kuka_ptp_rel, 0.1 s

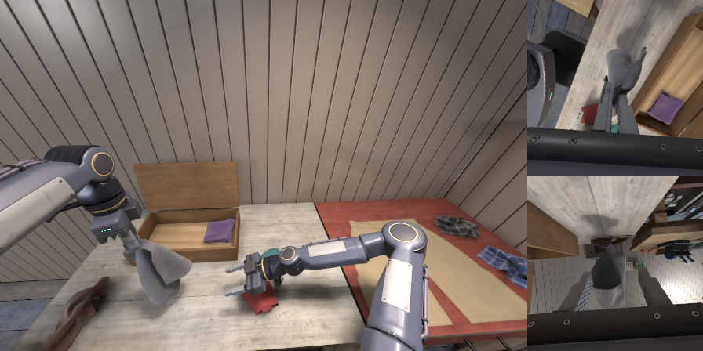R joints 33 67 53 122 2 9 -96, 358 87 175, -3 93 -37, -100 -3 1, 61. L joints -10 -3 -6 93 -20 91 -66, 358 298 412, 0 0 -100, 94 34 0, 8. Torso joints 563. Base. Camera 61 -6 796, 83 -6 -56, -8 -100 0

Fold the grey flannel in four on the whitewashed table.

L: GRIP(4.7)
